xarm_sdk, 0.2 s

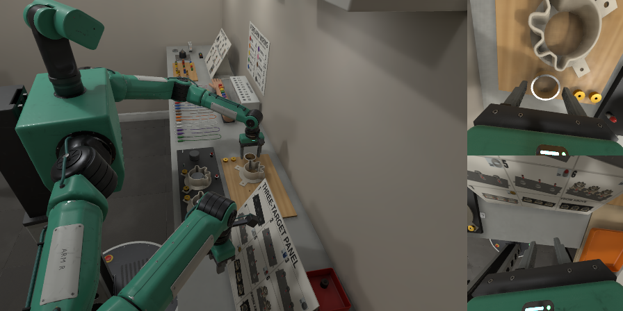R 339 -424 198, 0 0 -100, 15 -99 0, 36. L 697 166 27, 0 0 -100, -99 14 0, 74. Base. Camera 215 -825 900, 29 73 -62, 94 -34 3
right.set_servo_cartesian([338.7, -424.5, 197.8, -179.9, 0.1, 8.5])
right.set_gripper_position(281)
left.set_servo_cartesian([696.6, 165.6, 27.4, 179.8, -0.2, -98.3])
left.set_gripper_position(571)
base.move(0.0, 0.0, 0.0)

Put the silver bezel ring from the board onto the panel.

right.set_servo_cartesian([338.9, -424.7, 197.6, -179.9, 0.1, 8.5])
left.set_servo_cartesian([695.7, 164.1, 16.0, 180.0, -0.1, -98.3])
